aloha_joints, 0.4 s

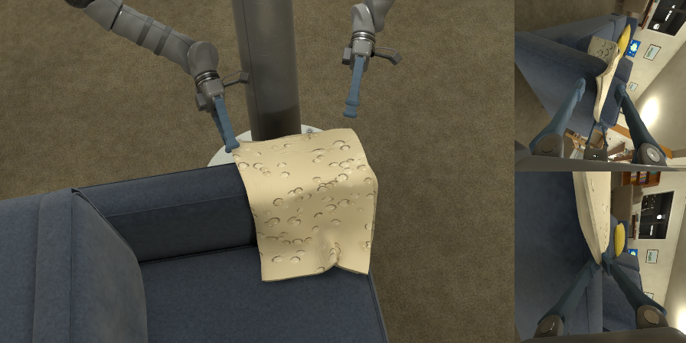R joints 14 34 -98 96 -59 -60 33, 309 -8 630, 77 54 -34, 23 26 94, 3. L joints -53 23 -28 89 -114 -63 81, 117 249 619, 95 3 -31, 31 13 94, 62. Camera 1407 499 2091, -56 -23 -79, -27 96 -9
[-0.932, 0.403, -0.490, 1.556, -1.989, -1.092, 1.410, 0.50, 0.249, 0.589, -1.703, 1.671, -1.035, -1.046, 0.579, 0.02]

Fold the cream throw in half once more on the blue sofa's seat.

[-0.812, 0.397, -0.483, 1.525, -1.962, -0.999, 1.353, 0.50, 0.239, 0.601, -1.699, 1.671, -1.050, -1.043, 0.623, 0.00]
